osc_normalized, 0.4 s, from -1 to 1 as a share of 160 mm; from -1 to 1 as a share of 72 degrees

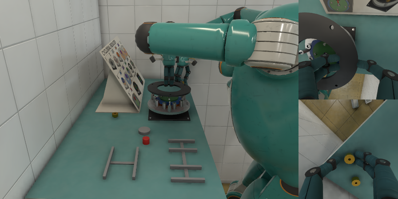R 465 -386 20, 1 4 -100, 28 96 4, 35, tips 0 -27 145, 12 25 146, -12 26 146. L 424 -86 97, -2 6 -100, 42 -90 -7, 34, tips 0 26 129, 12 -25 130, -12 -24 130. Base. Camera 41 829 452, 43 -81 -39, -89 -46 0

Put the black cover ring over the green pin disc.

[0.000, 0.000, 0.000, 0.000, 0.000, 0.000, 0.44, 0.000, 0.000, 0.000, 0.000, 0.000, 0.000, 0.000, 0.000, 0.000, -0.012, -0.017, -0.060, -0.028, 0.006, -0.011, 0.70, 0.000, 0.000, 0.000, 0.000, 0.000, 0.000, 0.000, 0.000, 0.000, 0.000, 0.000, 0.000]
